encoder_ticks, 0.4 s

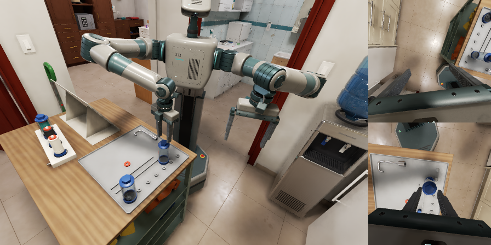R joints 102 15 -108 104 -82 73 113, 542 3 177, 0 0 -100, 44 90 -1, 51. L joints 94 55 -78 103 -85 104 -131, 587 348 297, 0 0 -100, 0 -100 0, 128. Torso joints 755. Base. Camera 1125 201 727, -79 -15 -60, -24 97 8
3211,2217,822,3234,1117,2883,3328,51,3113,2669,1160,3217,1085,3231,559,128,755,0,0,2048

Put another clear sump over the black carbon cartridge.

3204,2214,819,3232,1108,2878,3328,51,3113,2669,1160,3217,1085,3230,558,128,755,0,0,2048
